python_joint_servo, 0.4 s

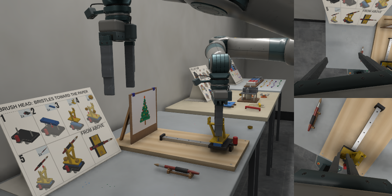R joints 95 32 -102 130 -93 80 -91, 439 -104 900, 0 0 -100, 16 -99 0, 23. L joints 112 37 -98 81 106 -98 44, 673 264 1121, 0 0 -100, 0 -100 0, 128. Torso joints 675. Base. Camera 387 915 1214, 31 -94 -18, -95 -31 -3
right.servo_j([1.665, 0.552, -1.777, 2.275, -1.615, 1.402, -1.582])
right.gripper.move(0.023)
left.servo_j([1.959, 0.643, -1.706, 1.408, 1.859, -1.718, 0.766])
left.gripper.move(0.128)
torso.move(0.675)
base.move(0.000, 0.000, 0.000)

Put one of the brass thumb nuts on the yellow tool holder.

right.servo_j([1.638, 0.551, -1.793, 2.271, -1.652, 1.393, -1.579])
right.gripper.move(0.000)
